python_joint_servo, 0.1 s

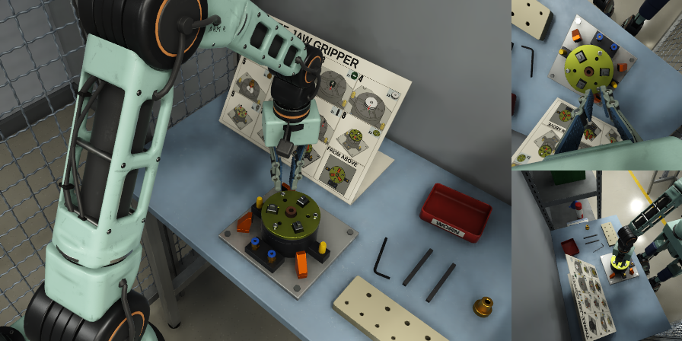R joints -13 25 -6 108 4 47 137, 487 66 138, 0 0 -100, -74 67 0, 18. Torso joints 405. Base. Camera -28 -317 867, 50 45 -74, 67 -74 1
arm.servo_j([-0.233, 0.439, -0.109, 1.885, 0.063, 0.825, 2.399])
arm.gripper.move(0.018)
torso.move(0.405)
base.move(0.000, 0.000, 0.000)

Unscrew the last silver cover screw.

arm.servo_j([-0.277, 0.447, -0.157, 1.885, 0.093, 0.819, 2.589])
